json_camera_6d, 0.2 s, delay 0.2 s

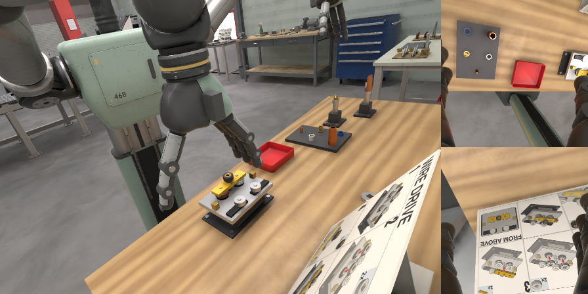R -15 41 361, 17 87 46, 79 -40 46, 126, tips 0 -75 145, 23 74 147, 0 74 147, -23 74 147. L 348 -354 759, 14 98 15, -65 20 -74, 126, tips 0 76 145, 23 -74 147, 0 -74 147, -23 -103 129. Base. Camera 497, -17 -87 -46
{"right": {"position": [-0.015, 0.041, 0.361], "rotation": [-0.584, -0.292, 0.757, 0.794, -0.398, 0.459], "gripper": 0.126, "thumb": [0.000, -0.075, 0.145], "index": [0.023, 0.074, 0.147], "middle": [0.000, 0.074, 0.147], "ring": [-0.023, 0.074, 0.147]}, "left": {"position": [0.348, -0.354, 0.759], "rotation": [0.750, -0.007, -0.662, -0.647, 0.201, -0.736], "gripper": 0.126, "thumb": [0.000, 0.076, 0.145], "index": [0.023, -0.074, 0.147], "middle": [0.000, -0.074, 0.147], "ring": [-0.023, -0.103, 0.129]}, "base": [0.000, 0.000, 0.000]}

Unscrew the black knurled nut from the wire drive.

{"right": {"position": [-0.015, 0.041, 0.360], "rotation": [-0.584, -0.292, 0.758, 0.794, -0.398, 0.459], "gripper": 0.126, "thumb": [0.000, -0.075, 0.145], "index": [0.023, 0.074, 0.147], "middle": [0.000, 0.074, 0.147], "ring": [-0.023, 0.074, 0.147]}, "left": {"position": [0.347, -0.293, 0.788], "rotation": [0.766, -0.018, -0.643, -0.643, 0.019, -0.766], "gripper": 0.126, "thumb": [0.000, 0.076, 0.145], "index": [0.023, -0.074, 0.147], "middle": [0.000, -0.074, 0.147], "ring": [-0.023, -0.102, 0.129]}, "base": [0.000, 0.000, 0.000]}
